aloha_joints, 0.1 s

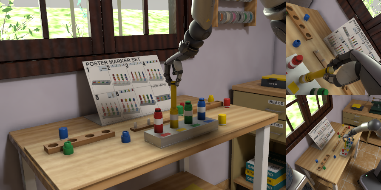R joints 140 -11 -52 136 125 -32 -101, 352 -399 205, 1 -1 -100, 70 -71 2, 12, tips 12 25 104, 19 50 105, 5 49 105, -8 36 46. Torso joints 831. Base. Camera 444 533 365, 2 -98 -21, -100 -1 -4
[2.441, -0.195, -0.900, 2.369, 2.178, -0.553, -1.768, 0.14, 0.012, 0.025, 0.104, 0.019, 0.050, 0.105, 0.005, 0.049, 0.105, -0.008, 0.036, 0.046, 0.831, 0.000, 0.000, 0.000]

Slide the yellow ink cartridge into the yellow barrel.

[2.411, -0.195, -0.899, 2.370, 2.213, -0.574, -1.785, 0.00, 0.014, 0.039, 0.100, 0.019, 0.043, 0.103, 0.005, 0.042, 0.102, -0.008, 0.036, 0.046, 0.831, 0.000, 0.000, 0.000]
